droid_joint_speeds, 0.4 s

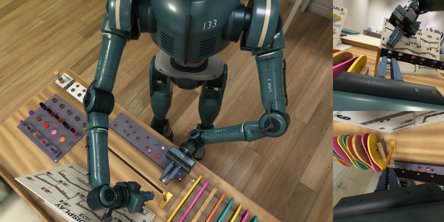R joints 61 9 -48 39 81 -92 -138, 558 -62 148, -26 54 -80, -43 -81 -40, 6. L joints 54 20 -117 87 -58 -66 -51, 488 -21 114, 88 -48 0, -48 -88 0, 12. Torso joints 479. Base. Camera 698 47 1037, -47 -10 -88, -17 99 -3

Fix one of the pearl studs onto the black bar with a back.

[-0.06, -0.01, -0.01, 0.00, -0.03, 0.07, -0.03, 0.94, 0.02, -0.05, 0.03, -0.07, 0.04, 0.06, 0.00, 1.00, 0.000, 0.000, 0.000, 0.000]
